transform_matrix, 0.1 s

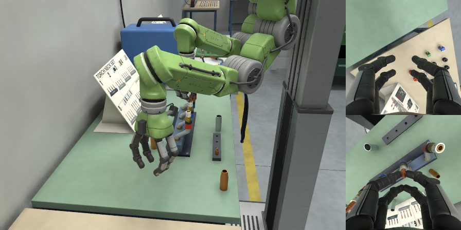R 332 11 185, 1 0 -100, 54 84 0, 5, tips 17 -10 146, 18 11 146, -18 5 146, -18 -4 146. L 372 485 201, 4 7 -100, -86 50 0, 34, tips 18 25 147, 18 -25 146, -18 -25 146, -18 25 146. Base. Camera 230 1089 652, 13 -88 -45, -99 -13 -3
right matrix: -0.840 0.543 0.006 0.332 0.543 0.840 0.000 0.011 -0.005 0.004 -1.000 0.185; gripper: 0.005; thumb: 0.017 -0.010 0.146; index: 0.018 0.011 0.146; middle: -0.018 0.005 0.146; ring: -0.018 -0.004 0.146
left matrix: -0.501 -0.864 0.042 0.372 -0.861 0.503 0.069 0.485 -0.081 -0.002 -0.997 0.201; gripper: 0.034; thumb: 0.018 0.025 0.147; index: 0.018 -0.025 0.146; middle: -0.018 -0.025 0.146; ring: -0.018 0.025 0.146
base: 0.000 0.000 0.000

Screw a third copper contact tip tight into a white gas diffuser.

right matrix: -0.725 0.689 -0.002 0.324 0.689 0.725 0.003 0.010 0.003 0.001 -1.000 0.185; gripper: 0.000; thumb: 0.018 0.009 0.135; index: 0.016 -0.018 0.129; middle: -0.018 -0.024 0.127; ring: -0.018 0.026 0.126
left matrix: -0.501 -0.864 0.043 0.370 -0.862 0.503 0.068 0.485 -0.081 -0.003 -0.997 0.201; middle: -0.018 -0.024 0.146; ring: -0.018 0.024 0.146
